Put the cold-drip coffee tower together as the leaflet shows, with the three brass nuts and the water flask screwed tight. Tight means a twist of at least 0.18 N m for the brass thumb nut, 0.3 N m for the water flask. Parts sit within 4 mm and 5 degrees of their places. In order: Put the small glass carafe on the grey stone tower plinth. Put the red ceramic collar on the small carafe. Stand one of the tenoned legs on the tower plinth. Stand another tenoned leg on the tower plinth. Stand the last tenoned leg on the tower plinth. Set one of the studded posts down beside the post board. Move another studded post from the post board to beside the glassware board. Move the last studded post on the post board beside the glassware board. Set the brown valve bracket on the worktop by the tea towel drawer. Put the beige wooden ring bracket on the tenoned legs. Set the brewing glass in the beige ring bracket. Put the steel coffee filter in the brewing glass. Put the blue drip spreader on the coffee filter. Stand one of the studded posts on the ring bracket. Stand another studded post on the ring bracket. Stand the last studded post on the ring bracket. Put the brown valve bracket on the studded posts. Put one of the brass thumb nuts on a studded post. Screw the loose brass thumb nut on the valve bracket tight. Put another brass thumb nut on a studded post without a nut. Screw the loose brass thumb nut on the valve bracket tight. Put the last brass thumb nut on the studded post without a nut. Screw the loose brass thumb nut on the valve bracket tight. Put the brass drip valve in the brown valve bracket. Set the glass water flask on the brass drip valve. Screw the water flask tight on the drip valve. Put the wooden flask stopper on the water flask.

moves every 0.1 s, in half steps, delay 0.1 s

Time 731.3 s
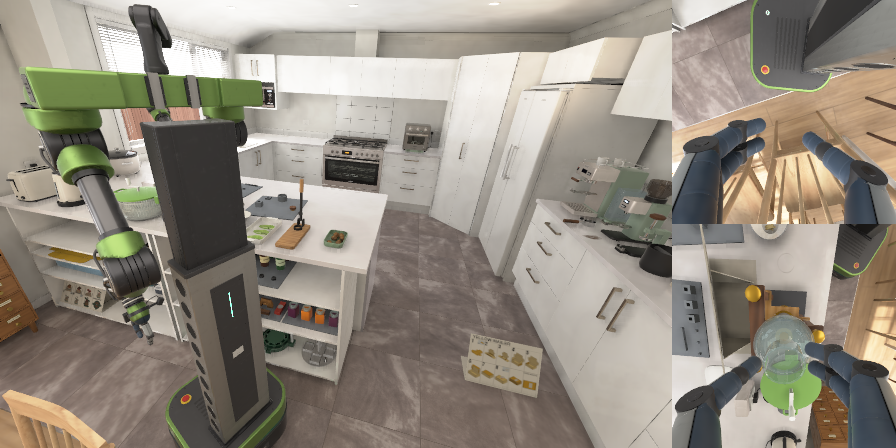C526 R276587650500600500486500401054t500464645i512534647m488536647e331573583 L334708433500600500577500436040t500529645i512472646m488472646e374607393

hold
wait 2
R503492497t500496500i500504500m500504500
R503466497
R510440497
R536430501500496500500t500499500
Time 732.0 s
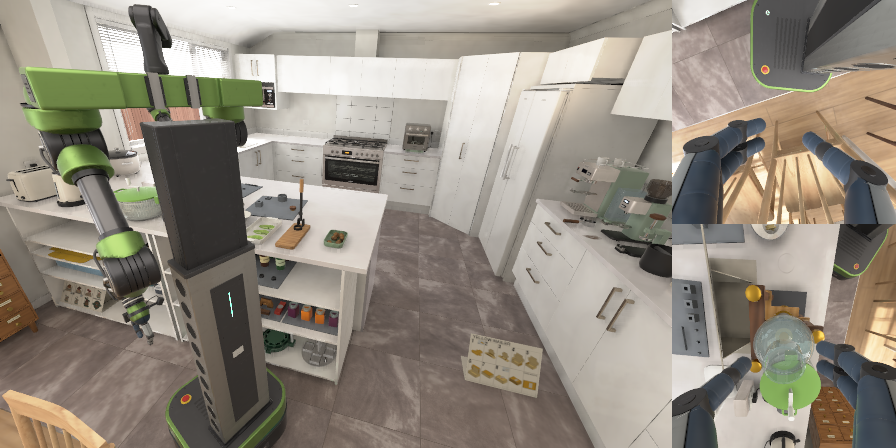C526 R277586650500600500487500401072t500455646i512544647m488544647e331572583 L334708433500600499577500436040t500529645i512472646m488472646e374607393

R571442505500494500500
R605478511
R625516515
R635548519498500499500
R634564521498504499500
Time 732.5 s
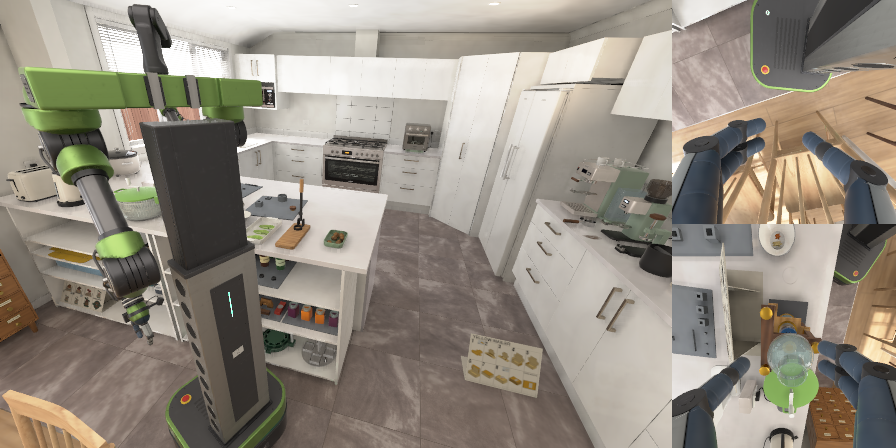C526 R289578651500600500489500401074t500454646i512545647m488545647e335576586 L334708433500600500577500436040t500529645i512472646m488472646e374607393

R630570519498506499500
R628570518498508499500
R624572517501508498500
R624574519501510498500
R623574521501510498500
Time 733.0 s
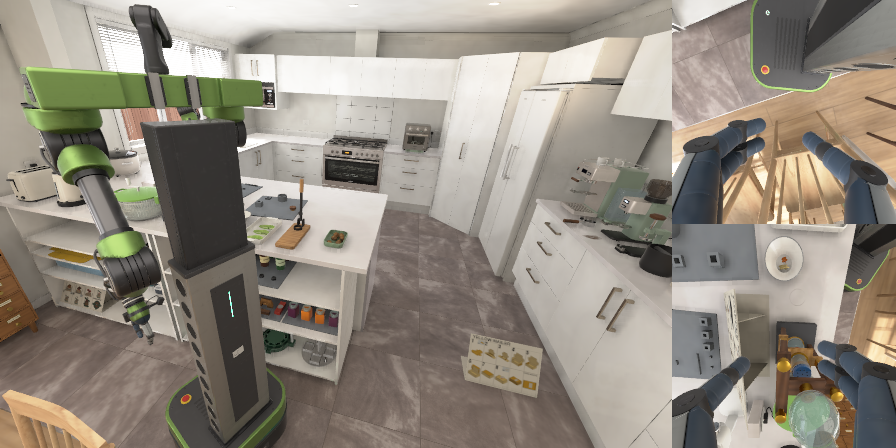C526 R314591656499600499486499401074t500454646i512545647m488545647e350593587 L334708433500600499577500436040t500529645i512472646m488472646e374607393

R624574523500512500500
R625578521500512500500
R627580522500512500500
R626582520500512500500
R625580521500512500500
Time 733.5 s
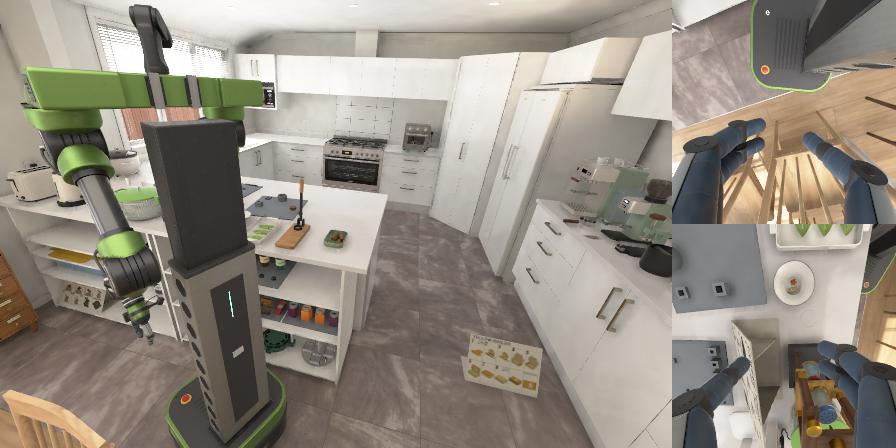C526 R339606660500600500478499402074t500454646i512545647m488545647e365606585 L335708433500600499577500436040t500529645i512472646m488472646e374607393

R625580521500514500500
R625580521501514498500
R625582521501516498500
R623584521501516498500
R620586522500516500500
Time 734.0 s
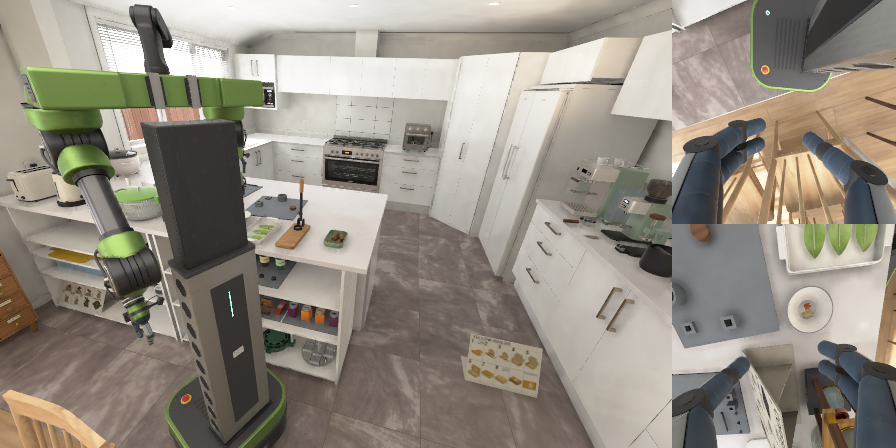C526 R363622665500600499470499405074t500454646i512545647m488545647e379614580 L335708433500600499577500436040t500529645i512472646m488472646e374607393

R620588522500516500500
R620588522502516501500
R620586524503518499500
R620584524503518499500
R622582524501518498500
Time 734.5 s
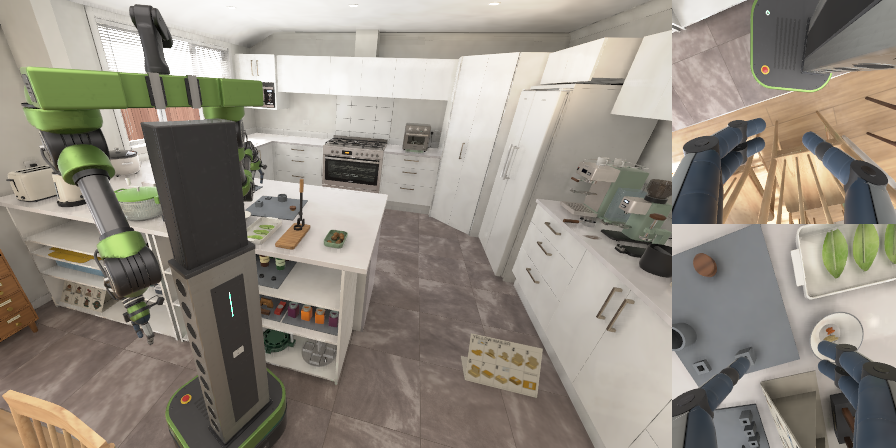C526 R386639669499600499459499409074t500454646i512545647m488545647e390619576 L335708433500600499577500436040t500529645i512472646m488472646e374607393

R622578522501516498500
R620576522500516500500
R622574524503516499500
R622574529503516499500
R620574528503516499500
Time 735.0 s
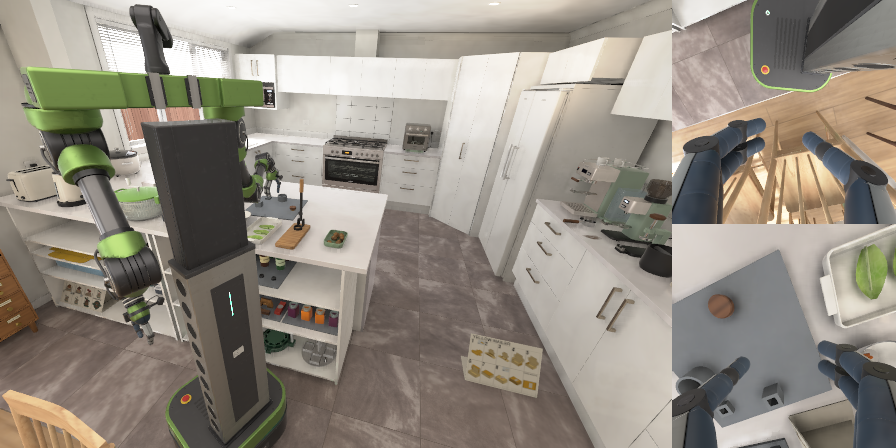C526 R410655674500600499449499414074t500454646i512545647m488545647e398619576 L335708433500600499577500436040t500529645i512472646m488472646e374607393

R612572527503514499500
R599564522502512501500
R581552517
R554534511503506499500
hold
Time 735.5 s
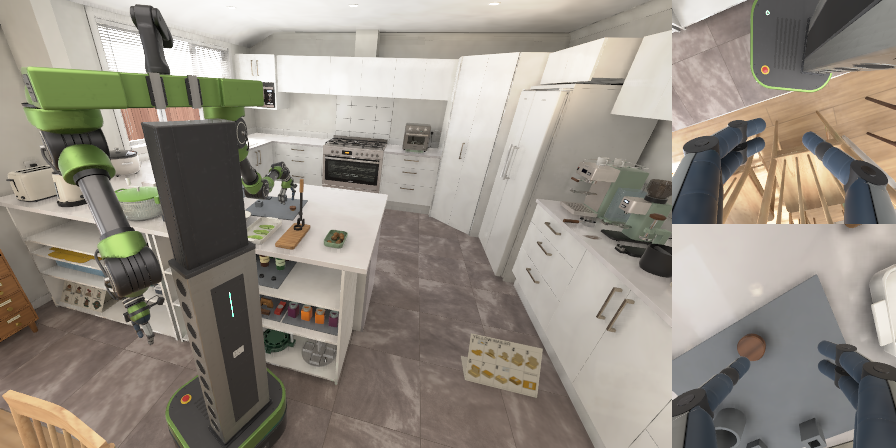C526 R431669680499600499441499419074t500454646i512545647m488545647e407615581 L335708433500600499577500436040t500529645i512472646m488472646e374607393

R509504499501502498500
hold
R499498497
hold
B500499500
B504492501
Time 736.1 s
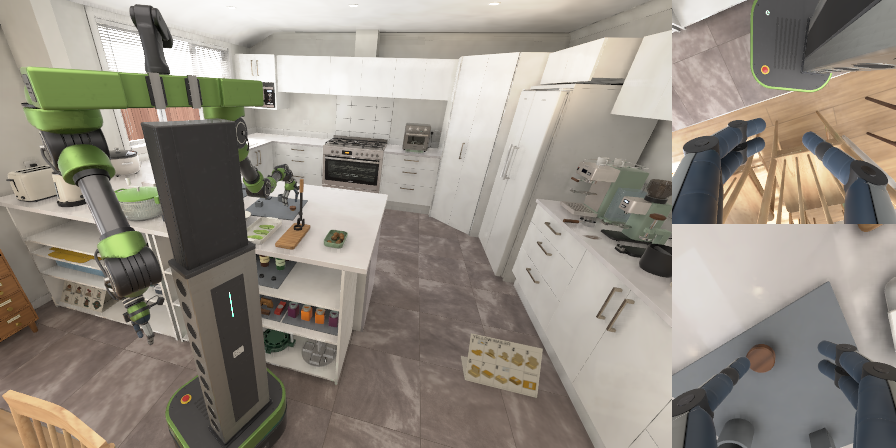C526 R435671680500600500440500420074t500454646i512545647m488545647e408614582 L335708433500600499577500436040t500529645i512472646m488472646e374607393

B510480502
B514472502
B513473502
B508484501
hold
